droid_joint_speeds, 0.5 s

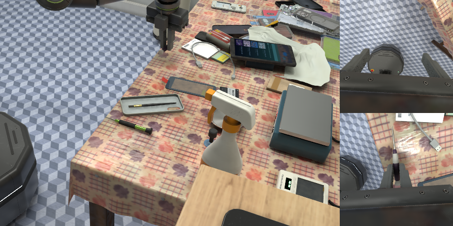R joints 39 23 57 26 -90 -39, 645 -360 55, 12 8 -99, 59 -81 1, 12. L joints 67 -23 53 -2 -116 33, 592 -99 242, 0 0 -100, 0 -100 0, 110. Torso joints 725. Camera 156 -1278 623, 39 68 -62, 90 -43 10

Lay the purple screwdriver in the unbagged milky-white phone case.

[-0.46, 0.40, 0.50, 0.30, -0.02, 0.85, 1.00, 0.00, 0.01, 0.00, 0.00, 0.00, 0.00, 0.00, 0.000]
